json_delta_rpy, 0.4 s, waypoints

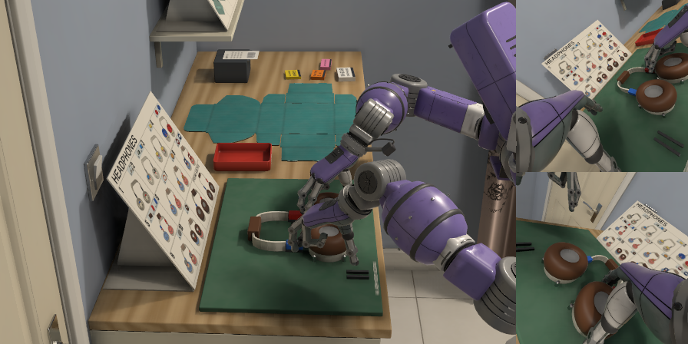R 518 -57 55, 4 1 -100, 91 42 4, 96, tips 15 -12 123, 23 105 124, 6 106 125, -10 41 63. L 527 218 121, 2 -1 -100, -92 40 -2, 96, tips 15 13 123, 24 -105 125, 6 -106 125, -10 -41 66. Base. Camera 537 1467 988, 8 -87 -48, -100 -8 -3

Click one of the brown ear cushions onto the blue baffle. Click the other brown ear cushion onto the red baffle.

{"right": {"position": {"x": 0.0, "y": 0.0, "z": 11.0}, "thumb": {"thumb_x": 0.0, "thumb_y": -0.2, "thumb_z": 0.2}, "index": {"index_x": 0.0, "index_y": 0.9, "index_z": 0.0}, "middle": {"middle_x": 0.0, "middle_y": 0.8, "middle_z": 0.1}, "ring": {"ring_x": 0.0, "ring_y": -1.2, "ring_z": 2.9}}, "left": {"thumb": {"thumb_x": 0.0, "thumb_y": 0.6, "thumb_z": 0.1}, "index": {"index_x": 0.0, "index_y": -1.0, "index_z": 0.0}, "middle": {"middle_x": 0.0, "middle_y": -0.2, "middle_z": 0.0}, "ring": {"ring_x": 0.0, "ring_y": 0.0, "ring_z": 0.1}}, "base": {"forward": 0.0, "left": 0.1, "turn_left": 0.0}}
